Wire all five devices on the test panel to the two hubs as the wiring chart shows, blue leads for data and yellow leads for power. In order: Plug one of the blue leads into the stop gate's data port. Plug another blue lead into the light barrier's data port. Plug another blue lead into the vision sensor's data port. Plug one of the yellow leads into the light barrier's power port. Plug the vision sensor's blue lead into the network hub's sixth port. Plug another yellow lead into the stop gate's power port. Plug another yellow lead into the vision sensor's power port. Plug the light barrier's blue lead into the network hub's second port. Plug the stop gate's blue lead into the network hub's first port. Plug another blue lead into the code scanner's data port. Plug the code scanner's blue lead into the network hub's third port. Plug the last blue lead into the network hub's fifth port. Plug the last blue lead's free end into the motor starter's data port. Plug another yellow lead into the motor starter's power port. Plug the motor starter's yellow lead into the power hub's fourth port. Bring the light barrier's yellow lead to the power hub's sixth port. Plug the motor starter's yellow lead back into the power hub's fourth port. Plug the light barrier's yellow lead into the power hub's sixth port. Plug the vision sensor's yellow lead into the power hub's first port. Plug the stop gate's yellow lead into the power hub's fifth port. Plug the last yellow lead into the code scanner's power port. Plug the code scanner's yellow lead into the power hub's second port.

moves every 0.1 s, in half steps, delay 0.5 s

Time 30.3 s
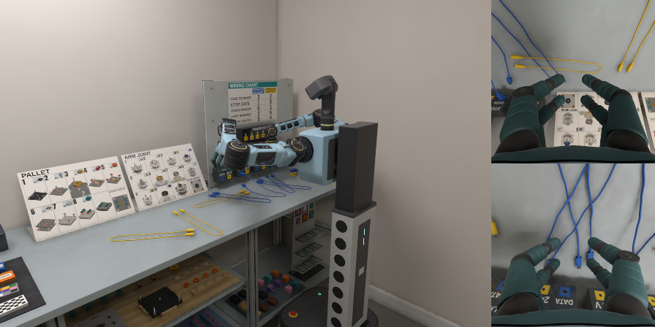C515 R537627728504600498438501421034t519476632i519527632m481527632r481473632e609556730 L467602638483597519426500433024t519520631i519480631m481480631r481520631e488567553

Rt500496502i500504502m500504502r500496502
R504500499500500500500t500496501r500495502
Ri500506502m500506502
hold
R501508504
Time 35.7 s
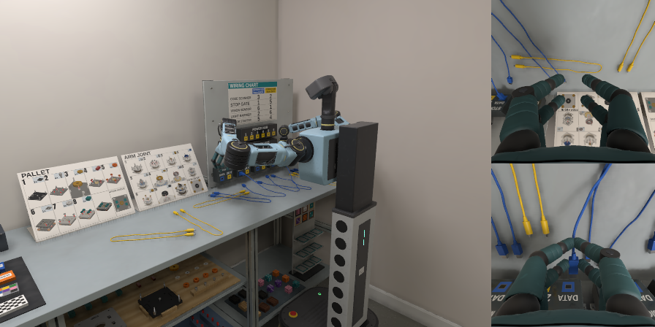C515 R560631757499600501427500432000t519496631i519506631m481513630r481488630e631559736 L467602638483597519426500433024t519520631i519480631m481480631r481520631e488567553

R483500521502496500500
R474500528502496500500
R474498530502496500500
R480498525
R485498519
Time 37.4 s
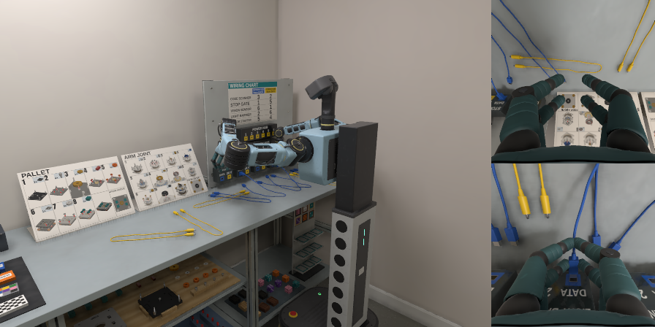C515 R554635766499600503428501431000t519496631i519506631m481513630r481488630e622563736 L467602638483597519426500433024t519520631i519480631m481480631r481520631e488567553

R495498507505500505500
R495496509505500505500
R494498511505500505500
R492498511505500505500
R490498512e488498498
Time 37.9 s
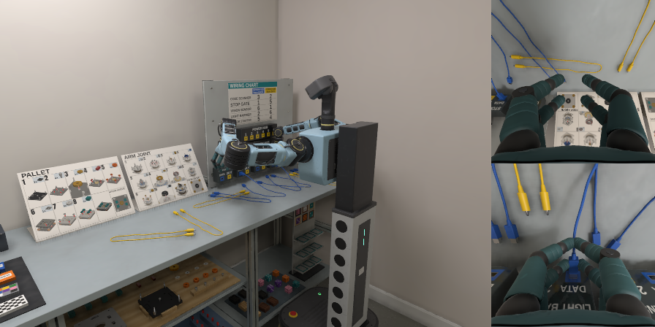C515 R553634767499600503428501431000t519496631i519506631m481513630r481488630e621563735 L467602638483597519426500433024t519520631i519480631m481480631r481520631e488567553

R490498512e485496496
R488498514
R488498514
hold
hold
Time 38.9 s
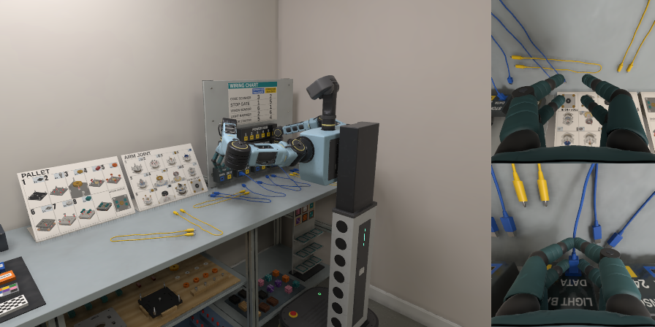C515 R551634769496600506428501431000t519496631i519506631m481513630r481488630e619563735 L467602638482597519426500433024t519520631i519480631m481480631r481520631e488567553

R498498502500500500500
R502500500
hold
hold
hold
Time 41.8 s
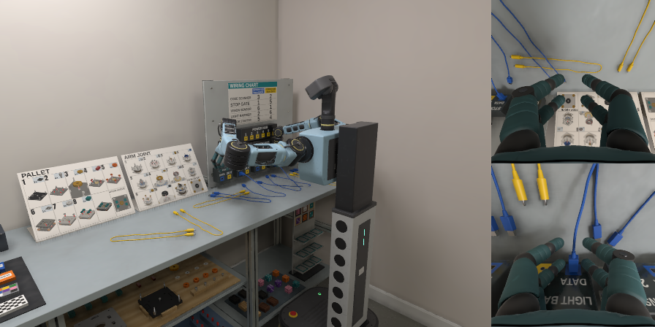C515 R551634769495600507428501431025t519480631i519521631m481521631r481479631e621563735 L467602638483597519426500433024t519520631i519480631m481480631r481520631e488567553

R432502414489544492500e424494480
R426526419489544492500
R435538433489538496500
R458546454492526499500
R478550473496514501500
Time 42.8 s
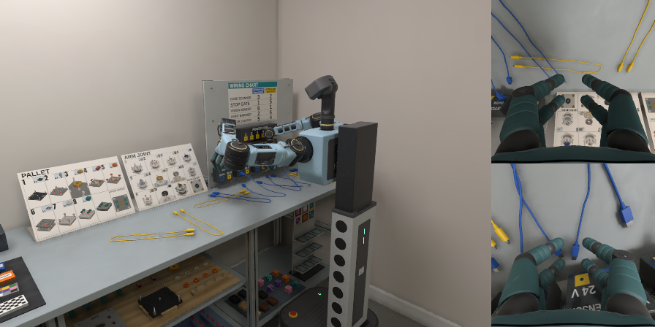C515 R537634748502600499408501460025t519480631i519521631m481521631r481479631e609561731 L467602638483597519426500433024t519520631i519480631m481480631r481520631e488567553

hold
R501514508498500500500
R499532516
R499546518
R500548514
R501540508
R501530504
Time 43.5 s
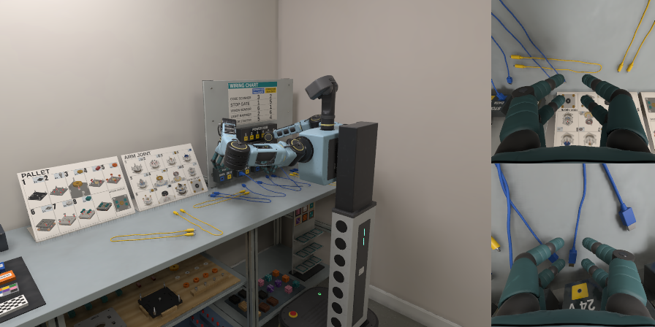C515 R536638747501600499408501461025t519480631i519521631m481521631r481479631e607564731 L467602638483597519426500433024t519520631i519480631m481480631r481520631e488567553

hold
R502508500
hold
hold
hold
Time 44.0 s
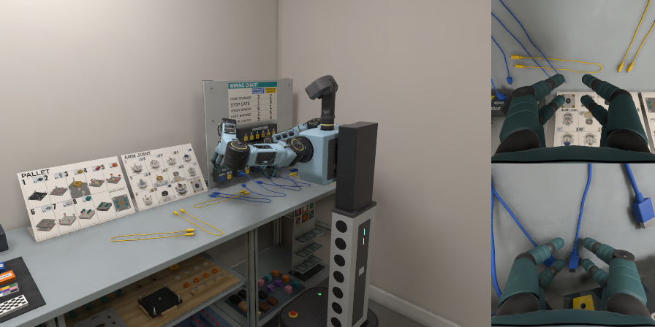C515 R535646750502600497408501461025t519480631i519521631m481521631r481479631e604569731 L467602638483597519426500433024t519520631i519480631m481480631r481520631e488567553

Rt500505500i500495500m500495500r500504500
hold
Rt500505500r500504500
Rt500505500i500495500m500495500r500504500
Rt500505500r500504500
Rt500505500i500495500m500495500r500504500
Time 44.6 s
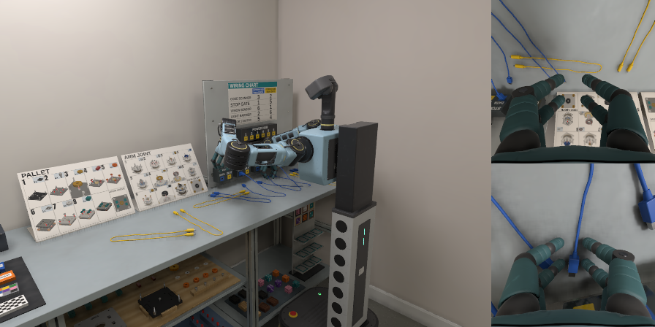C515 R535648750501600498408500461025t519480631i519521631m481521631r481479631e604571730 L467602638483597519426500433024t519520631i519480631m481480631r481520631e488567553

Rt500505500i500495500m500501500r500499500
Rt500505500i500495500m500501500r500499500
Rt500505500i500495500
Rt500505500i500495500
Rt500505500i500495500
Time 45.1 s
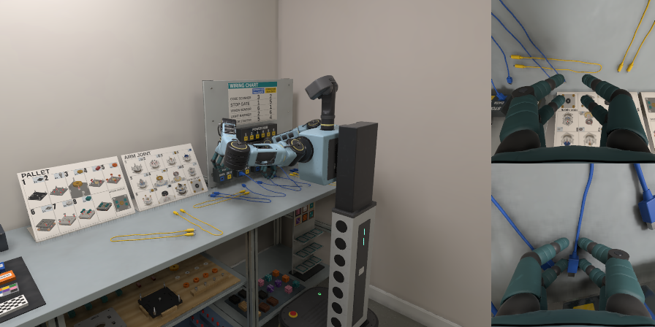C515 R535648750501600498408500461010t519488631i519514631m481515631r481484631e604571730 L467602638483597519426500433024t519520631i519480631m481480631r481520631e488567553

Rt500506500i500494500
Rt500505499i500493499
Ri500491499
Rt500514493i500481490m500484494r500516494
Rt500524486i500467478m500469484r500530484
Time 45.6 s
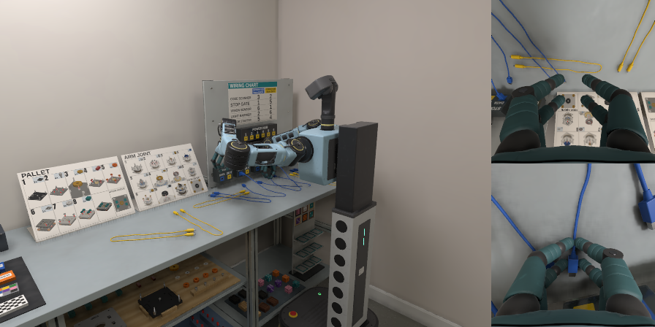C515 R535648750501600498408500461000t519494632i519509632m481515631r481484631e604571730 L467602638483597519426500433024t519520631i519480631m481480631r481520631e488567553

Rt500531478i500458465m500461473r500539473
Rr500538474
Rt500529479i500459466
hold
hold
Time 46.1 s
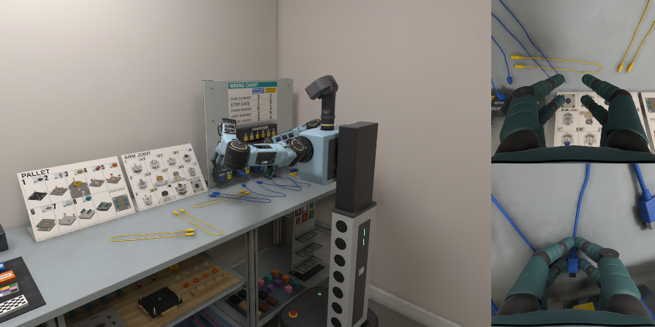C515 R535648750501600498408500461000t519496633i519508633m481514631r481485631e604571730 L467602638483597519426500433024t519520631i519480631m481480631r481520631e488567553

R504480497e498484498
R507460495
R513436482500498500500
R523426464500494500500
R539434437500490502500
R553446413500484502500e565446512
R558458396502476502500
R547462397502468502500
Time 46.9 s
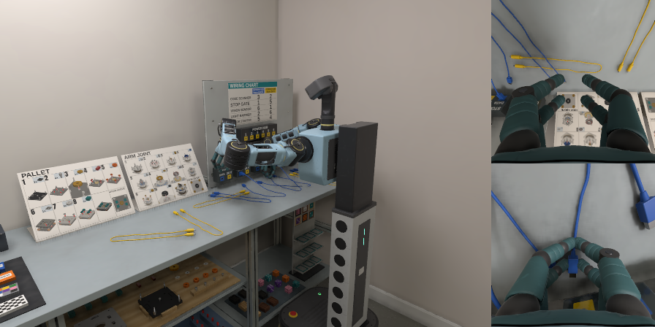C515 R535646750502600498408500461000t519498632i519507633m481512631r481487630e604568730 L467602638483597519426500433024t519520631i519480631m481480631r481520631e488567553

R506466434502464502500
R464472479502466502500
R440490516502474500500
R438510530500482500500
R454524530500488500500e449522488
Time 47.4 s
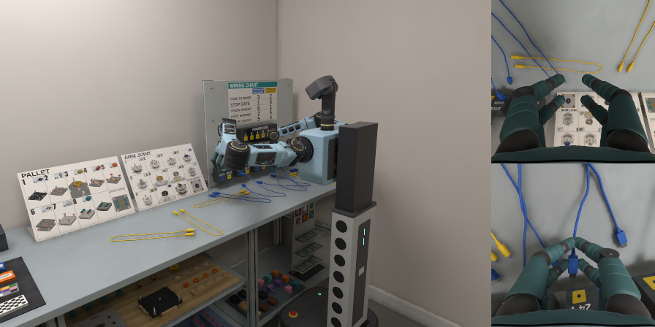C515 R543633737500600499412500453000t519498631i519507633m481512631r481487630e616558733 L467602638483597519426500433024t519520631i519480631m481480631r481520631e488567553

R470528525
R486520516
R495512509
hold
hold
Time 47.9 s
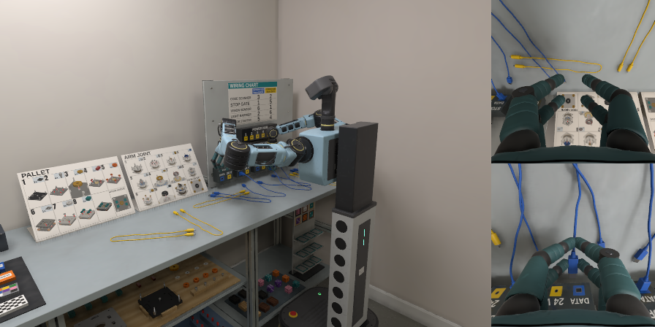C515 R537630732500600501424501435000t519498631i519507633m481512631r481487630e611557731 L467602638483597519426500433024t519520631i519480631m481480631r481520631e488567553

R502500500500500502500
hold
hold
hold
R493500509502498502500
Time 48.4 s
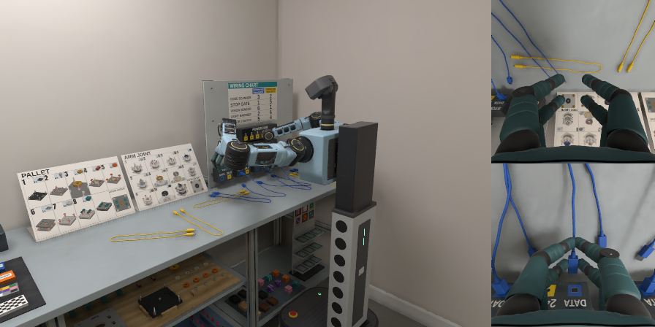C515 R533634735500600501426500433000t519498631i519507633m481512631r481487630e607559730 L467602638483597519426500433024t519520631i519480631m481480631r481520631e488567553

R483504519504494501500
R474506526505494503500
R472504529
R476502526
R483500521500498502500
hold
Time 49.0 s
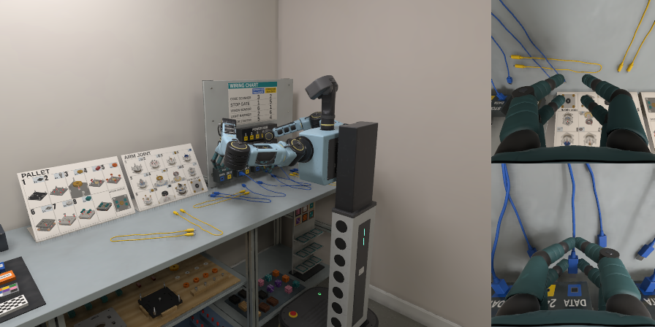C515 R533634735499600502426500433000t519498631i519507633m481512631r481487630e607560730 L467602638483597519426500433024t519520631i519480631m481480631r481520631e488567553

hold
hold
hold
R502498502
R501498504
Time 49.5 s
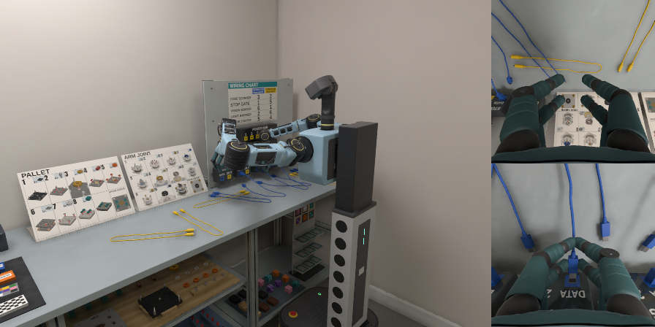C515 R527635741498600503428500431000t519498631i519507633m481512631r481487630e602563728 L467602638483597519426500433024t519520631i519480631m481480631r481520631e488567553

R497500509
R495498509502500502500
R495496509
R495494507505500503500
R495494509507500505500
R494494511507500507500
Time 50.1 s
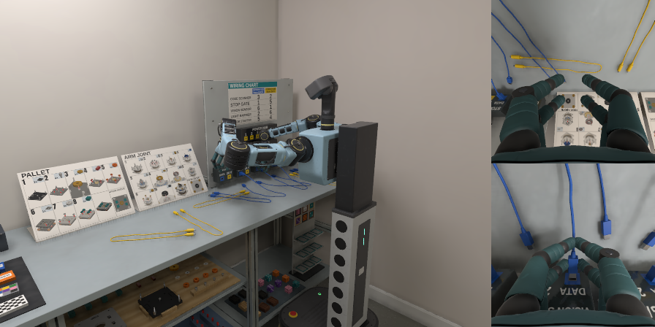C515 R526635742497600503428500431000t519498631i519507633m481512631r481487630e601563728 L467602638483597519426500433024t519520631i519480631m481480631r481520631e488567553

R494496511
R494498511505500505500
R492498513
R490498516
R489498518
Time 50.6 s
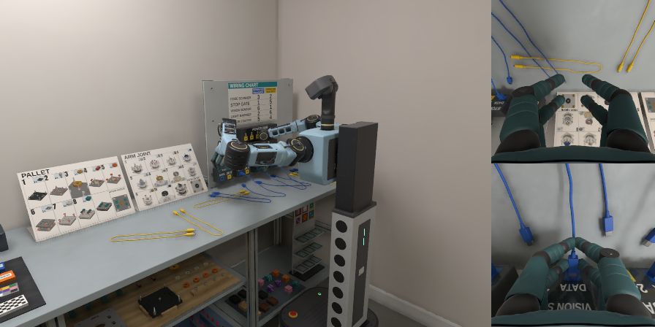C515 R525634743496600505428501431000t519498631i519507633m481512631r481487630e600564728 L467602638483597519426500433024t519520631i519480631m481480631r481520631e488567553

hold
hold
hold
hold
hold
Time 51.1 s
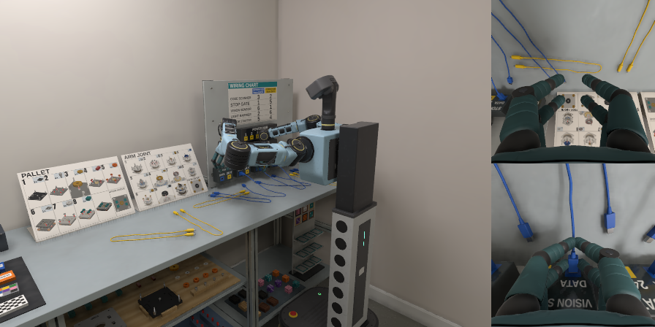C515 R524634745494600507428501430000t519498631i519507633m481512631r481487630e600564728 L467602638483597519426500433024t519520631i519480631m481480631r481520631e488567553

R500502502500500500500
hold
hold
hold
R502500500
R502500500500500500500
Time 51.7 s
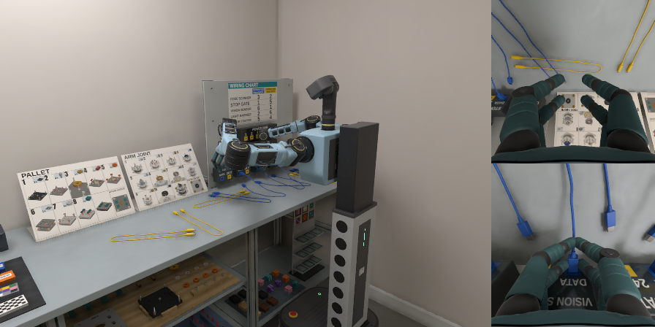C515 R524634745494600507428501430000t519498631i519507633m481512631r481487630e599565727 L467602638483597519426500433024t519520631i519480631m481480631r481520631e488567553

hold
hold
hold
R502498500
hold
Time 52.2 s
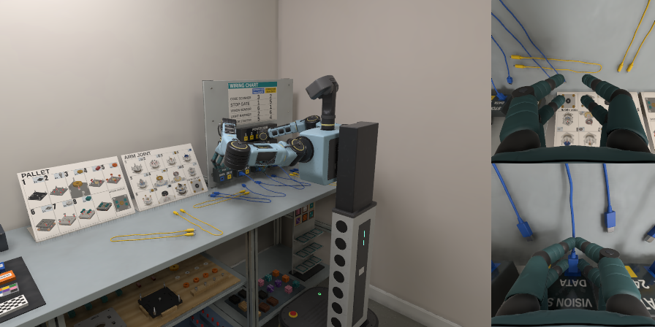C515 R524634745494600507428501430000t519498631i519507633m481512631r481487630e599564727 L467602638483597519426500433024t519520631i519480631m481480631r481520631e488567553

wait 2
R502500502t500526482i500460468m500464475r500536476
R499498506500500502500t500514490i500473481m500475486r500525486
R496496511503500504500t500494498i500497495m500495497r500506497
Rt500483500i500512499m500507501r500494501
Rt500482501i500513500m500508501r500493501
R499500506t500486501i500513501m500508500r500492501
Rt500495500i500506500m500504500r500496500
Rm500501500r500499500
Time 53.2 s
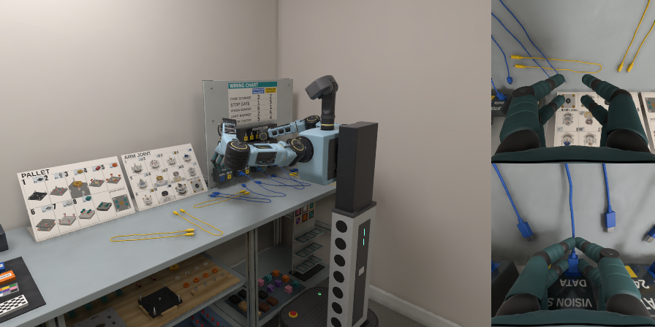C515 R524634745495600506428501430000t519498631i519507633m481513631r481487630e599564727 L467602638483597519426500433024t519520631i519480631m481480631r481520631e488567553

Rt500501500m500499500
R504498499
R508494497
R517484491
R532472487
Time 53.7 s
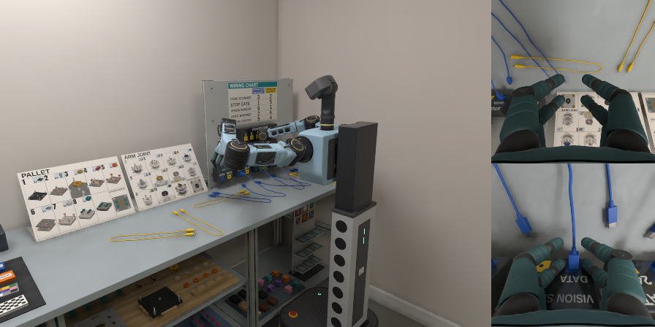C515 R523634746494600508428501430025t519479631i519520631m481521631r481479631e599564727 L467602638483597519426500433024t519520631i519480631m481480631r481520631e488567553

R552464486498500498500
R571464491
R585476497495500497500
R588490504495500497500e572486523
R579500510495500495500e563492516
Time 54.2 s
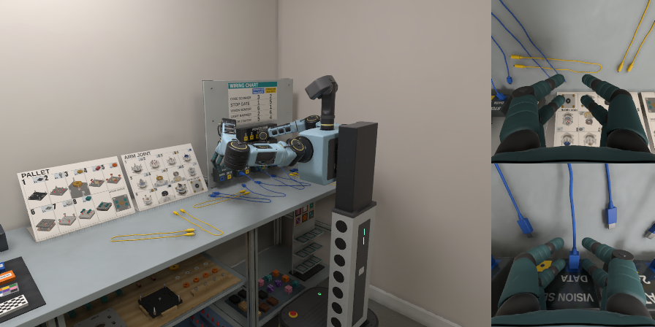C515 R523633746493599508428501430024t519480631i519520631m481520631r481480631e600564728 L467602638483597519426500433024t519520631i519480631m481480631r481520631e488567553

R564504510e546494511
R539504506
R520502501498500498500
hold
hold
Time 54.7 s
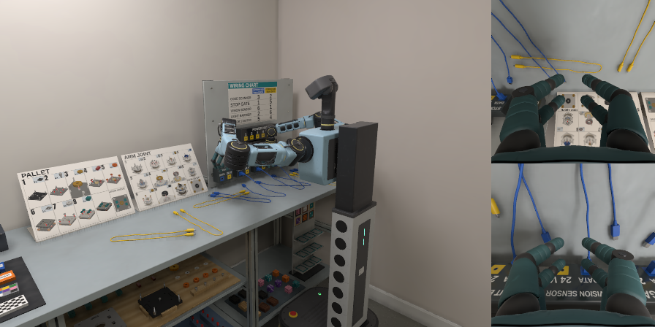C515 R537628744494600507428500430024t519480631i519520631m481520631r481480631e614558733 L467602638483597519426500433024t519520631i519480631m481480631r481520631e488567553

hold
Rt500499500i500501500m500501500r500499500
Rt500491503i500509503m500509503r500491503
Rt500476504i500525504m500525504r500475504
Rt500466501i500538501m500538501r500462501
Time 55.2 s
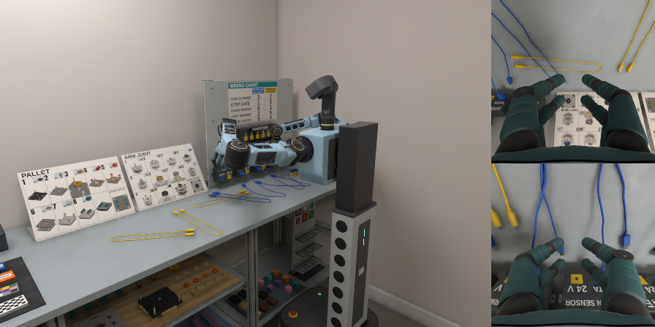C515 R545628746496600505428500430024t519480631i519520631m481520631r481480631e621558734 L467602638483597519426500433024t519520631i519480631m481480631r481520631e488567553

Rt500467497i500537497m500537497r500463497
Rt500477496
hold
hold
hold
R519490503t499509500i500492500m500492500r500508500
